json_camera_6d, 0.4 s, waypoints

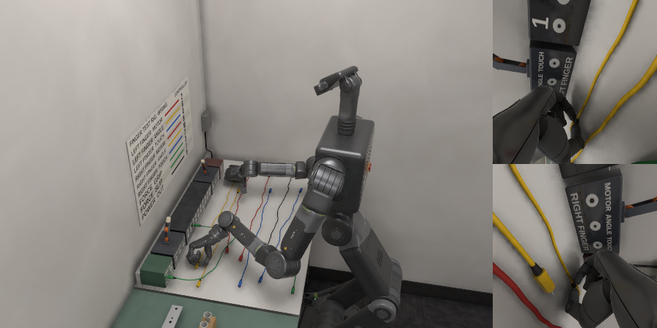R -57 85 2328, 14 31 94, -97 -12 19, 1, tips 18 35 106, 18 58 107, 6 44 69, -10 40 61, -21 39 55. L -195 405 1813, -15 98 -13, 97 13 -20, 0, tips 18 -35 106, 19 -58 108, 6 -43 70, -10 -40 62, -21 -39 56. Base. Camera 1296, -1 -85 -53
{"right": {"position": [-0.057, 0.085, 2.328], "rotation": [-0.173, 0.941, -0.289, -0.974, -0.120, 0.190], "gripper": 0.001, "thumb": [0.018, 0.035, 0.106], "index": [0.018, 0.058, 0.107], "middle": [0.006, 0.044, 0.069], "ring": [-0.010, 0.040, 0.061], "little": [-0.021, 0.039, 0.055]}, "left": {"position": [-0.195, 0.405, 1.813], "rotation": [0.179, 0.154, 0.972, 0.972, 0.126, -0.199], "gripper": 0.000, "thumb": [0.018, -0.035, 0.106], "index": [0.019, -0.058, 0.108], "middle": [0.006, -0.043, 0.070], "ring": [-0.010, -0.040, 0.062], "little": [-0.021, -0.039, 0.056]}, "base": [0.000, 0.000, 0.000]}

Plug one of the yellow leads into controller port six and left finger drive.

{"right": {"position": [-0.057, 0.082, 2.327], "rotation": [-0.171, 0.942, -0.289, -0.974, -0.119, 0.191], "gripper": 0.001, "thumb": [0.021, 0.055, 0.093], "index": [0.023, 0.038, 0.094], "middle": [0.007, 0.044, 0.064], "ring": [-0.010, 0.040, 0.058], "little": [-0.021, 0.040, 0.053]}, "left": {"position": [-0.194, 0.403, 1.813], "rotation": [0.179, 0.154, 0.972, 0.972, 0.123, -0.198], "gripper": 0.000, "thumb": [0.021, -0.055, 0.093], "index": [0.022, -0.039, 0.095], "middle": [0.006, -0.043, 0.065], "ring": [-0.010, -0.041, 0.058], "little": [-0.021, -0.040, 0.053]}, "base": [0.000, 0.000, 0.000]}
